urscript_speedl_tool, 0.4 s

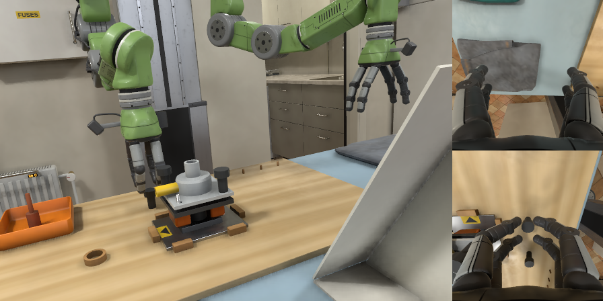R -174 212 631, 0 100 1, -40 -1 92, 18, tips 18 -17 146, 18 17 146, -18 17 146, -18 -17 147. L 365 127 836, 0 100 0, -91 0 -41, 126, tips 18 74 147, 18 -74 147, -18 -74 147, -18 74 147. Base. Camera 280, -2 25 97, 100 9 0

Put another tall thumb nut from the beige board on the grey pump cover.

speedl(in_tool([0.001, 0.001, 0.040, 0.00, 0.00, 0.00]), a=5) # right
rq_move(219) # right
set_thumb([0.000, 0.000, 0.000]) # right
set_index([0.000, 0.000, 0.000]) # right
set_middle([0.000, 0.000, 0.000]) # right
set_ring([0.000, 0.000, 0.000]) # right
speedl(in_tool([0.000, 0.000, 0.000, 0.00, 0.00, 0.00]), a=5) # left
rq_move(0) # left
set_thumb([0.000, 0.000, 0.000]) # left
set_index([0.000, 0.000, 0.000]) # left
set_middle([0.000, 0.000, 0.000]) # left
set_ring([0.000, 0.000, 0.000]) # left
set_base([0.000, 0.000, 0.000])
